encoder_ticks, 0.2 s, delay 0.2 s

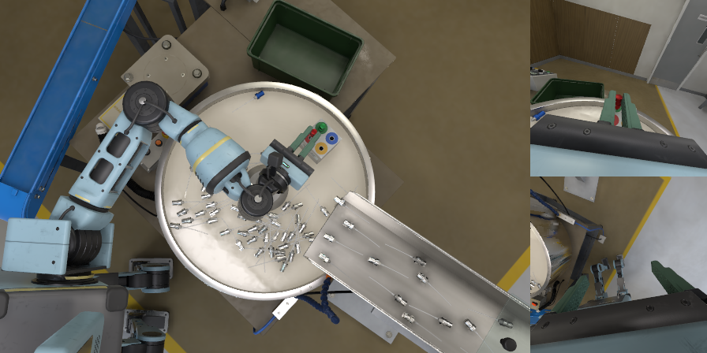R joints 162 38 -77 102 -51 115 -103, 395 -176 283, 0 0 -100, 0 -100 0, 110. L joints 135 68 -98 113 14 -99 93, 597 519 147, 58 79 -19, 81 -59 0, 12. Torso joints 260. Base. Camera 498 290 1042, 0 14 -99, 100 5 0
3896,2480,1171,3210,1469,3358,873,110,3584,2823,931,3339,2213,924,3104,12,260,0,0,2048

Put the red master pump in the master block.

3897,2479,1171,3210,1469,3359,873,110,3543,2821,905,3338,2181,934,3158,0,260,0,0,2048
